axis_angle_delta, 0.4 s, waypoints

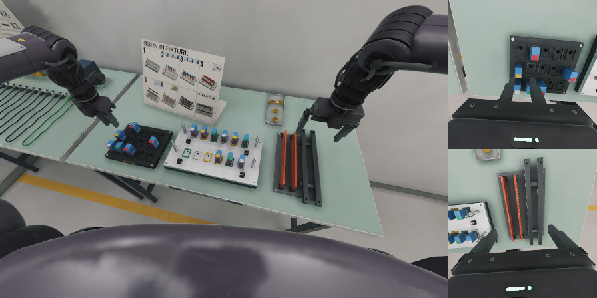R 463 -274 200, 0 0 -100, -17 -99 0, 110. L 519 478 132, 0 0 -100, -17 -99 0, 31. Base. Camera 126 6 604, 54 4 -84, 7 -100 0

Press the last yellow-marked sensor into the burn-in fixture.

right position: 0.0 0.0 0.0
left position: 0.2 1.1 -3.7; rotation: 0.83 -0.53 0.17 0.4
